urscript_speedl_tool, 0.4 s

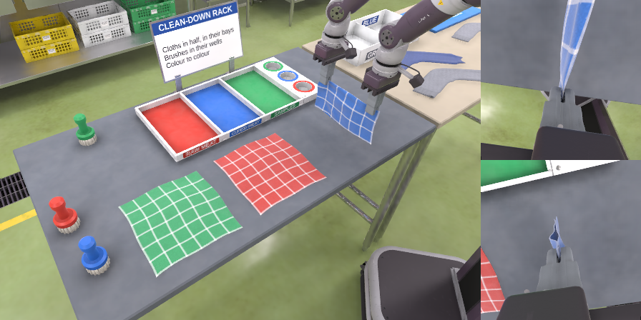R 276 609 994, 0 100 0, 82 0 57, 3. L 382 608 835, 0 100 0, 83 0 56, 2. Base. Camera 758, 0 70 72, 100 -1 0

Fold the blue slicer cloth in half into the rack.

speedl(in_tool([-0.001, 0.002, -0.038, 0.00, 0.00, 0.00]), a=5) # right
rq_move(245) # right
speedl(in_tool([-0.001, 0.002, -0.042, 0.00, 0.00, 0.00]), a=5) # left
rq_move(245) # left
set_base([0.000, 0.000, 0.000])
